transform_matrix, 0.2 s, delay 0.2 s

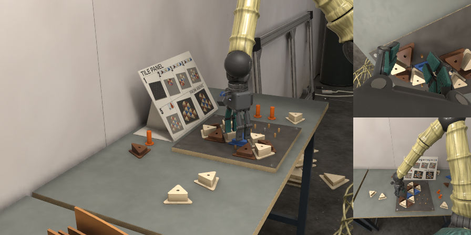R 572 -251 104, -2 0 -100, -3 -100 0, 66. Base. Camera 1224 821 625, -35 -87 -35, -92 38 -3
matrix: 0.999 -0.027 -0.017 0.572 -0.027 -1.000 0.003 -0.251 -0.017 -0.002 -1.000 0.104; gripper: 0.066
base: 0.000 0.000 0.000

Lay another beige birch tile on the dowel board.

matrix: 0.989 -0.151 -0.008 0.660 -0.151 -0.989 0.006 -0.205 -0.009 -0.004 -1.000 0.103
